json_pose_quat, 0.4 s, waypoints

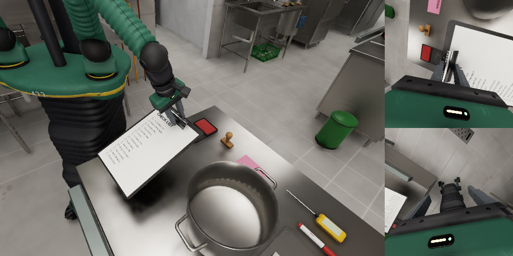R 448 -39 387, 0 0 -100, 0 -100 0, 110. L 265 554 221, -23 22 -95, 69 -65 -32, 29. Base. Camera 814 625 701, -73 -2 -69, -9 99 7
{"right": {"position": [0.448, -0.039, 0.387], "rotation": [0.001, 1.000, 0.000, -0.001], "gripper": 0.110}, "left": {"position": [0.265, 0.554, 0.221], "rotation": [0.148, -0.906, -0.391, 0.066], "gripper": 0.029}, "base": [0.000, 0.000, 0.000]}

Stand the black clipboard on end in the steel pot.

{"right": {"position": [0.448, -0.040, 0.387], "rotation": [0.000, 1.000, 0.000, -0.001]}, "left": {"position": [0.331, 0.624, 0.337], "rotation": [0.277, -0.920, -0.265, 0.079], "gripper": 0.000}, "base": [0.000, 0.000, -0.001]}
